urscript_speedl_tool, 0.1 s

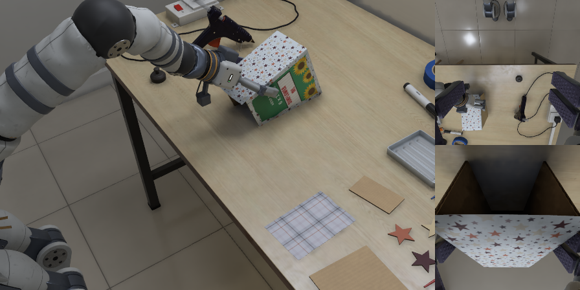R 24 678 953, 67 60 44, -55 0 84, 120. L -332 380 969, 0 100 0, -51 0 86, 120. Camera 760, -7 67 74, 100 10 0

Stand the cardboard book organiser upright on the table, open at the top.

speedl(in_tool([0.000, 0.000, 0.000, 0.00, 0.00, 0.00]), a=5) # right
rq_move(64) # right
speedl(in_tool([0.000, 0.000, 0.000, 0.00, 0.00, 0.00]), a=5) # left
rq_move(0) # left
